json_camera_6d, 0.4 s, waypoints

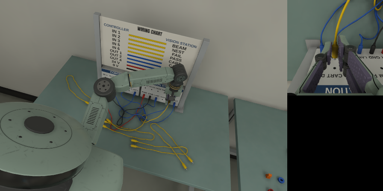R 149 32 1195, -9 57 82, -96 -26 7, 12. Base. Camera 1041, 12 -65 -75
{"arm": {"position": [0.149, 0.032, 1.195], "rotation": [-0.254, 0.779, -0.574, -0.963, -0.260, 0.073], "gripper": 0.012}, "base": [0.000, 0.000, 0.000]}

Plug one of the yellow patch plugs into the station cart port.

{"arm": {"position": [0.153, 0.019, 1.214], "rotation": [-0.253, 0.786, -0.564, -0.964, -0.257, 0.074], "gripper": 0.000}, "base": [0.000, 0.000, 0.000]}
